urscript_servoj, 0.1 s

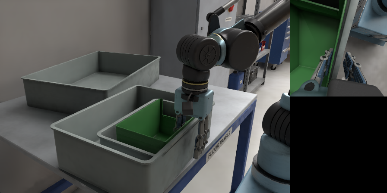R joints -62 -10 118 -1 90 148, 451 352 73, 1 0 -100, -100 -6 0, 40. Camera 185 920 448, 55 -75 -36, -81 -59 0
servoj([-1.0773, -0.1793, 2.0639, -0.0166, 1.5628, 2.5894])
rq_move(170)

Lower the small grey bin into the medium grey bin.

servoj([-1.0942, -0.1798, 2.0782, -0.0700, 1.5321, 2.6074])
rq_move(171)
